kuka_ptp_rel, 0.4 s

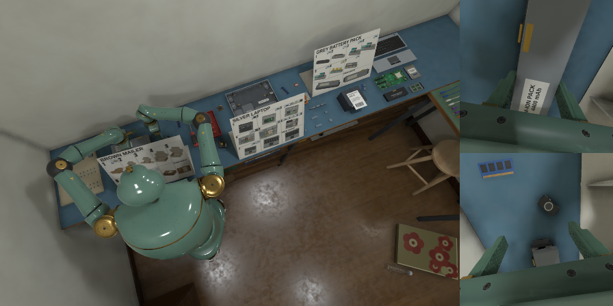R joints 110 15 -95 80 -117 107 121, 554 -43 107, 0 0 -100, -100 0 0, 95. L joints 129 23 -135 97 125 -61 -14, 554 151 40, 10 -1 -99, -99 2 -11, 59. Torso joints 230. Base. Camera -105 -274 1354, 29 -8 -95, -34 -94 -2

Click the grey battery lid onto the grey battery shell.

R: PTP_REL {A1 0.19, A2 0.04, A3 0.05, A4 0.18, A5 0.02, A6 0.12, A7 0.09}
L: PTP_REL {A1 -2.21, A2 1.71, A3 3.53, A4 -0.72, A5 -1.51, A6 -3.52, A7 1.49}
L: GRIP(49.3)
SET_torso({t1 -1.0})
